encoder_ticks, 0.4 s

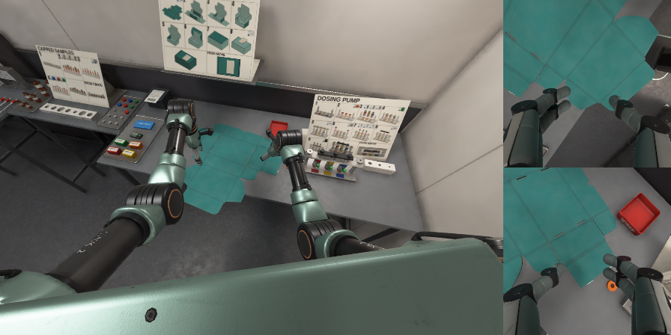R joints 18 -8 81 -3 -71 60, 626 -161 128, 47 9 -88, 47 -87 16, 55, tips 0 -41 146, 12 31 147, -12 31 147. L joints 43 -9 52 -7 -96 13, 628 154 164, 0 1 -100, -99 -13 0, 56, tips 0 41 146, 12 -32 147, -12 -32 147. Torso joints 908. Base. Head -7 57. Camera 125 -9 806, 54 -7 -84, -13 -99 0
2253,1957,2970,2014,1242,2733,55,0,-41,146,12,31,147,-12,31,147,2541,1944,2642,1967,959,2199,56,0,41,146,12,-32,147,-12,-32,147,908,0,0,2048,1966,2697

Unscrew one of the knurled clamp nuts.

2464,1898,2707,1937,1028,2731,43,0,-31,145,12,27,146,-12,27,146,2513,1906,2656,1942,969,1874,31,0,28,145,12,-23,145,-12,-23,145,908,0,0,2048,1966,2697
